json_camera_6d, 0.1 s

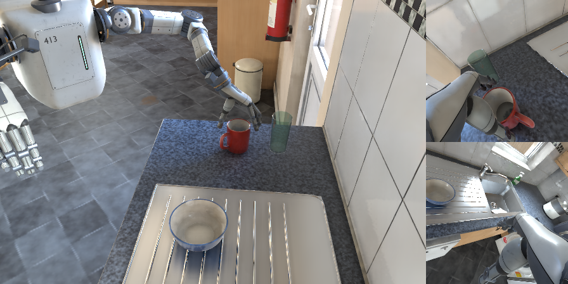R -369 17 667, 0 80 60, 63 47 -62, 96, tips 15 -12 123, 21 106 124, 4 106 125, -13 107 122, -28 104 102. L 82 -51 1092, -3 92 38, -99 -6 8, 96, tips 15 13 123, 21 -106 124, 4 -106 125, -12 -107 122, -28 -104 102. Camera 706, 0 -80 -60
{"right": {"position": [-0.369, 0.017, 0.667], "rotation": [0.774, -0.384, 0.503, 0.633, 0.467, -0.617], "gripper": 0.096, "thumb": [0.015, -0.012, 0.123], "index": [0.021, 0.106, 0.124], "middle": [0.004, 0.106, 0.125], "ring": [-0.013, 0.107, 0.122], "little": [-0.028, 0.104, 0.102]}, "left": {"position": [0.082, -0.051, 1.092], "rotation": [-0.099, 0.376, -0.921, -0.995, -0.061, 0.082], "gripper": 0.096, "thumb": [0.015, 0.013, 0.123], "index": [0.021, -0.106, 0.124], "middle": [0.004, -0.106, 0.125], "ring": [-0.012, -0.107, 0.122], "little": [-0.028, -0.104, 0.102]}}

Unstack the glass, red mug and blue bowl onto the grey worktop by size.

{"right": {"position": [-0.369, 0.017, 0.667], "rotation": [0.774, -0.384, 0.503, 0.633, 0.467, -0.617], "gripper": 0.096, "thumb": [0.015, -0.012, 0.123], "index": [0.021, 0.106, 0.124], "middle": [0.004, 0.106, 0.125], "ring": [-0.013, 0.107, 0.122], "little": [-0.028, 0.104, 0.102]}, "left": {"position": [0.081, -0.071, 1.076], "rotation": [-0.099, 0.377, -0.921, -0.995, -0.060, 0.082], "gripper": 0.096, "thumb": [0.016, 0.013, 0.123], "index": [0.021, -0.105, 0.124], "middle": [0.004, -0.107, 0.125], "ring": [-0.012, -0.106, 0.122], "little": [-0.028, -0.104, 0.102]}}
